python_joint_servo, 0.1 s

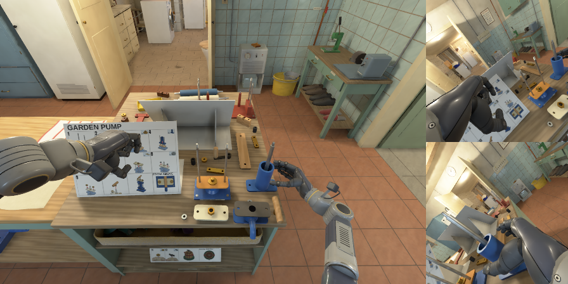R joints 29 20 0 54 93 -62 -19, 590 -238 113, 34 94 -10, 94 -34 0, 87, tips 15 -2 124, 21 98 125, 4 101 125, -12 99 122, -28 100 105. L joints 82 99 -89 126 68 -37 44, 458 207 330, 25 -18 -95, -92 26 -29, 20, tips 17 -23 106, 17 -72 108, 6 -43 74, -10 -40 66, -21 -39 60. Torso joints 671. Base. Head 0 43. Camera 116 1 717, 73 0 -68, 0 -100 0
right.servo_j([0.505, 0.353, 0.005, 0.943, 1.623, -1.082, -0.329])
right.gripper.move(0.087)
right.move_thumb(0.015, -0.002, 0.124)
right.move_index(0.021, 0.098, 0.125)
right.move_middle(0.004, 0.101, 0.125)
right.move_ring(-0.012, 0.099, 0.122)
right.move_little(-0.028, 0.100, 0.105)
left.servo_j([1.438, 1.723, -1.546, 2.197, 1.188, -0.652, 0.776])
left.gripper.move(0.020)
left.move_thumb(0.017, -0.023, 0.106)
left.move_index(0.017, -0.072, 0.108)
left.move_middle(0.006, -0.043, 0.074)
left.move_ring(-0.010, -0.040, 0.066)
left.move_little(-0.021, -0.039, 0.060)
torso.move(0.671)
base.move(0.000, 0.000, 0.000)
head.move(0.001, 0.750)

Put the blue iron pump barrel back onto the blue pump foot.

right.servo_j([0.447, 0.338, -0.001, 0.956, 1.647, -1.019, -0.336])
right.gripper.move(0.085)
right.move_thumb(0.015, -0.003, 0.125)
right.move_index(0.021, 0.096, 0.126)
right.move_middle(0.004, 0.097, 0.125)
right.move_ring(-0.012, 0.098, 0.122)
right.move_little(-0.027, 0.098, 0.106)
left.move_thumb(0.017, -0.022, 0.106)
left.move_index(0.017, -0.071, 0.108)
